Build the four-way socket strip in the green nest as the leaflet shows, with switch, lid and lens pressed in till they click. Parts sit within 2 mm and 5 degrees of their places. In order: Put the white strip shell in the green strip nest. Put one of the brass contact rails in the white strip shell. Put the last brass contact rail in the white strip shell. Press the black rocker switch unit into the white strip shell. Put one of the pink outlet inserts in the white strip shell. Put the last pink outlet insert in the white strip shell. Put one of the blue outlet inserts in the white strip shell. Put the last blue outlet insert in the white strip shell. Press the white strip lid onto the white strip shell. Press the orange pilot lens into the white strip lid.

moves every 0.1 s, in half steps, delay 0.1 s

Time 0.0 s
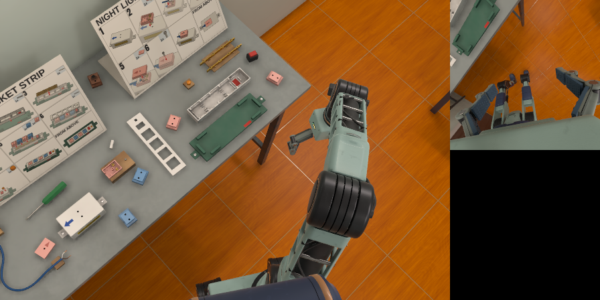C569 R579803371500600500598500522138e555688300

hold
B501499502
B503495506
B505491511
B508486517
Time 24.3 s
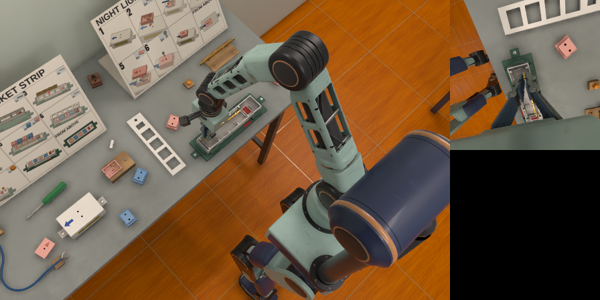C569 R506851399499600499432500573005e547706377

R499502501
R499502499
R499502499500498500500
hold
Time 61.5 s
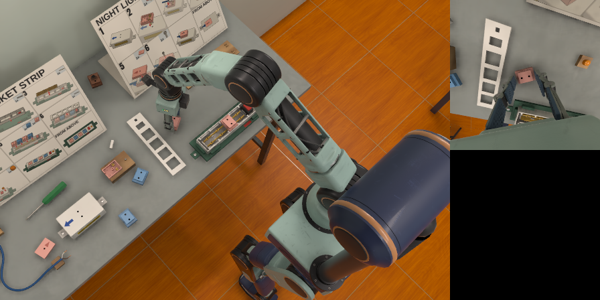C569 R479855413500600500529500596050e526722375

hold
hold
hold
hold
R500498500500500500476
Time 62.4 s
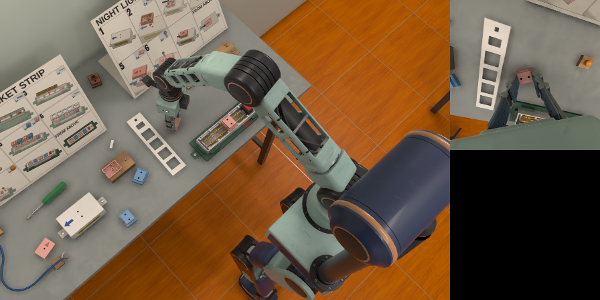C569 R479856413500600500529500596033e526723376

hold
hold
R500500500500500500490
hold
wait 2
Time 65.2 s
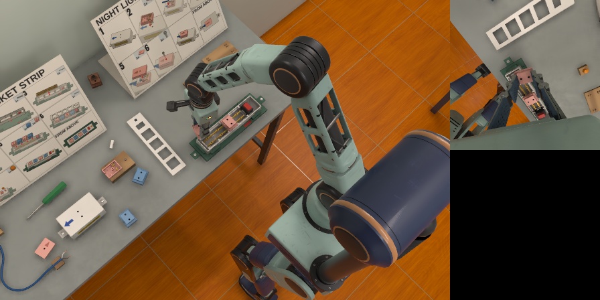C569 R501842401500600500451500587033e547703371

R527504484499472499500
R521510490499480499500
R511516494500488500500
R506520497
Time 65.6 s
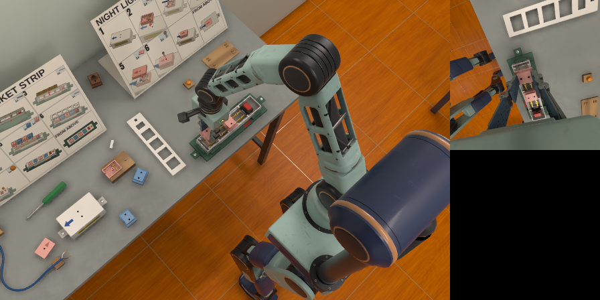C569 R507842398500600500434500575033e551701371

R501518501
R500516500
R499512499
R500510500
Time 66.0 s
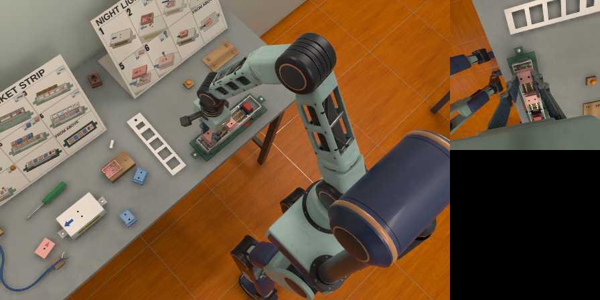C569 R508846398500600500432500573033e549703373

R500508500
hold
hold
hold
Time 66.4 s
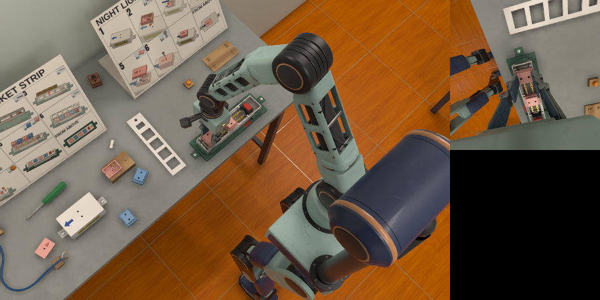C569 R508848397500600500432500573033e548704374

hold
R500502497
R500504497
R500504500500498500500
R500504500
R500506500
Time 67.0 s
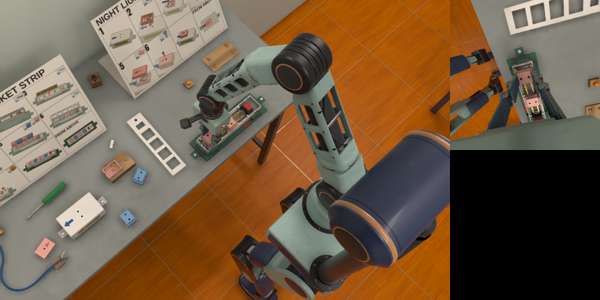C569 R508848397500600500432500573033e548704374

R499508499
R499506499
R499506501
hold
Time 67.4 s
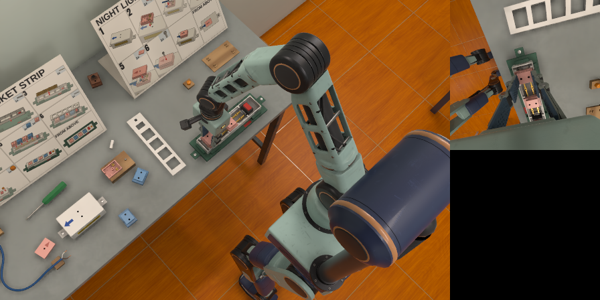C569 R508850397500600500431500573033e547705374

hold
hold
R500502503500500500514
R500502503500500500509
R500502500
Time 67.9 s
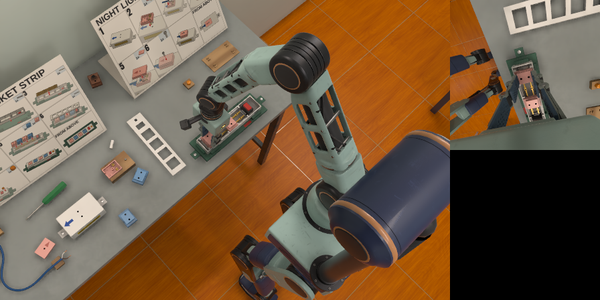C569 R508850397500600500431500573033e547705375

hold
hold
hold
R500494500
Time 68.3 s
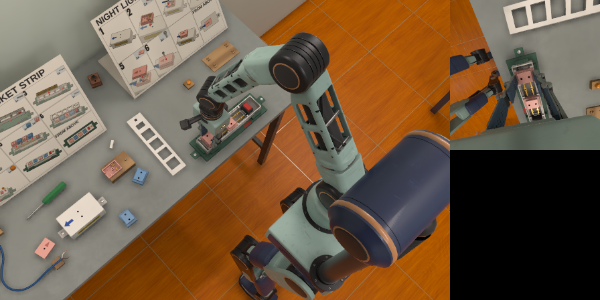C569 R508850397500600500431500573042e547705375

R500488500
R500478500
R499470496500502500506
R486472489500510500500
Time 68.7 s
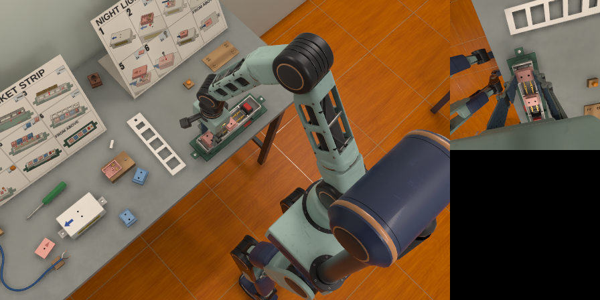C569 R508847397500600500431500573042e548703374

R467478482500520500500
R453490476500526500500
R445498474500532500500
R443500469500536500500
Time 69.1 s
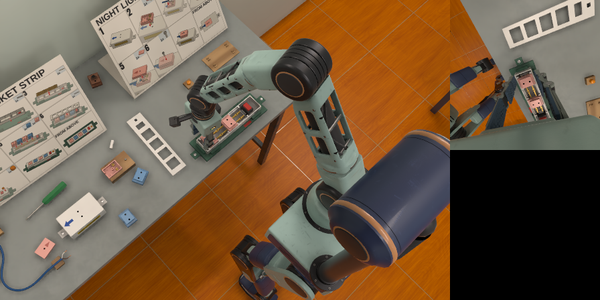C569 R500843393500600500444500583048e547702369

R443500467500534500500
R442500465500534500500
R442500468500536500500
R442500471500536500500
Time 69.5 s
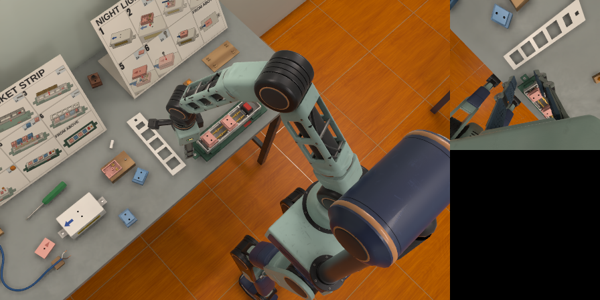C569 R487843385501600500468500595048e538704364

R440498470500534500500
R442498468501534501500
R442498468500534503500
R442502468499534501500
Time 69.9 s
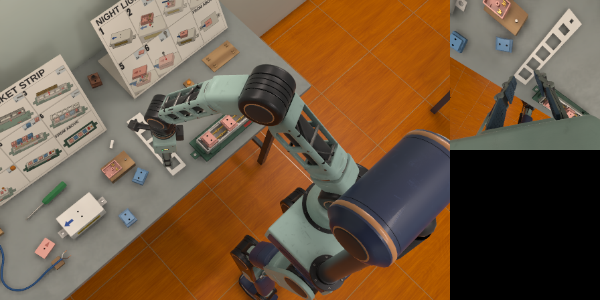C569 R475843378501600501494499600048e531707358

R439506468500534500500
R439504465501534501500e461524462
R442504465501534501500
R452510472500530500500
